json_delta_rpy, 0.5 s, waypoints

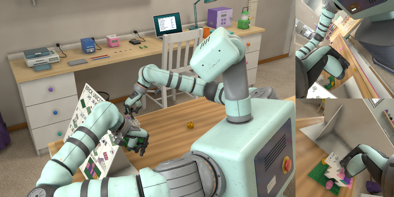R 612 -122 151, 0 0 -100, 34 94 0, 0, tips 18 37 67, 15 40 105, 5 37 63. L 349 99 211, -1 -3 -100, 26 97 -3, 0, tips 18 -37 67, 15 -40 105, 5 -37 63. Base. Camera -204 643 797, 61 -65 -45, -74 -67 -4

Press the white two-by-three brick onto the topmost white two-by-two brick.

{"right": {"position": {"x": 0.2, "y": 0.0, "z": -6.7}, "thumb": {"thumb_x": 0.0, "thumb_y": 0.1, "thumb_z": 0.3}, "index": {"index_x": -0.1, "index_y": 0.2, "index_z": 0.8}, "middle": {"middle_x": 0.0, "middle_y": 0.0, "middle_z": -0.1}}, "left": {"position": {"x": -0.1, "y": 0.3, "z": 0.0}, "thumb": {"thumb_x": 0.8, "thumb_y": -0.4, "thumb_z": -0.1}, "index": {"index_x": -0.1, "index_y": 0.1, "index_z": 0.6}, "middle": {"middle_x": 0.0, "middle_y": 0.0, "middle_z": -0.1}}, "base": {"forward": 0.0, "left": -0.2, "turn_left": 0.0}}
